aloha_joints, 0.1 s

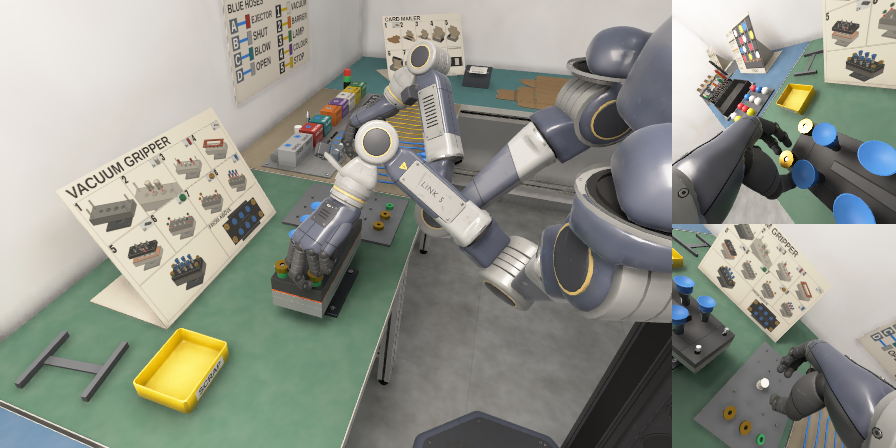R joints -21 50 45 111 -14 -115 -43, 490 -248 993, 1 0 -100, 98 21 1, 32, tips 15 23 124, 24 70 125, 7 70 126, -10 40 66, -21 39 60. L joints -70 49 51 95 -78 -103 53, 453 91 934, 0 0 -100, -45 -89 0, 35, tips 15 -21 124, 26 -72 125, 3 -70 125, -10 -41 60, -22 -40 54. Torso joints 555. Base. Camera 210 572 1411, 32 -75 -57, -92 -40 0
[-1.219, 0.854, 0.882, 1.667, -1.370, -1.805, 0.922, 0.37, 0.015, -0.021, 0.124, 0.026, -0.072, 0.125, 0.003, -0.070, 0.125, -0.010, -0.041, 0.060, -0.022, -0.040, 0.054, -0.368, 0.873, 0.777, 1.931, -0.252, -2.011, -0.759, 0.34, 0.015, 0.023, 0.124, 0.024, 0.070, 0.125, 0.007, 0.070, 0.126, -0.010, 0.040, 0.066, -0.021, 0.039, 0.060, 0.555, 0.000, 0.000, 0.000]

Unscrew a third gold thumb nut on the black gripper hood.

[-1.219, 0.854, 0.883, 1.667, -1.369, -1.805, 0.921, 0.37, 0.015, -0.021, 0.124, 0.025, -0.072, 0.126, 0.006, -0.071, 0.126, -0.011, -0.041, 0.064, -0.021, -0.039, 0.057, -0.368, 0.873, 0.777, 1.930, -0.252, -2.010, -0.759, 0.34, 0.015, 0.024, 0.124, 0.024, 0.070, 0.125, 0.007, 0.071, 0.126, -0.010, 0.040, 0.065, -0.021, 0.039, 0.060, 0.555, 0.000, 0.000, 0.000]
